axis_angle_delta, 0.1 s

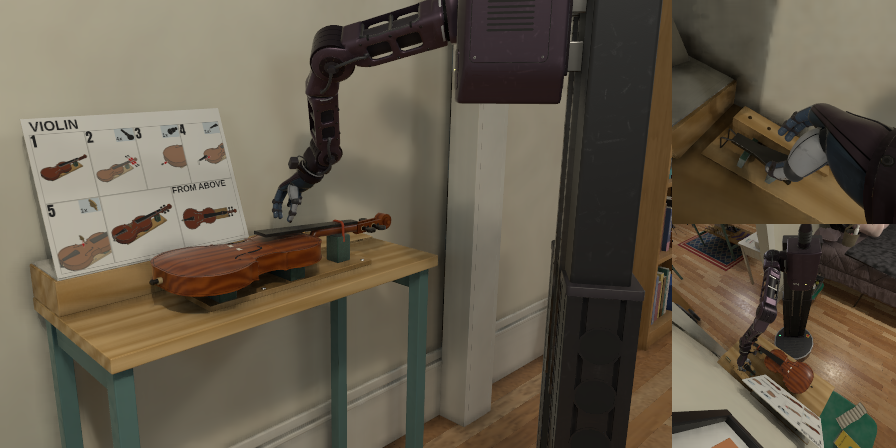R 541 -344 895, 16 20 -97, 77 -63 -1, 39, tips 13 15 104, 20 67 105, 5 67 105, -9 34 55, -18 32 50. Base. Camera 68 1067 1248, 23 -94 -24, -97 -24 -1

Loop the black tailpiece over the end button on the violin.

position: 0.1 -0.1 -0.4; rotation: -0.48 -0.79 -0.39 0.3; gripper: 3.8; thumb: 0.0 -0.2 0.0; index: 0.0 -0.1 0.0; middle: 0.0 -0.1 0.0; ring: 0.0 0.0 0.1; little: 0.1 0.0 0.1
base: 0.0 0.0 0.0
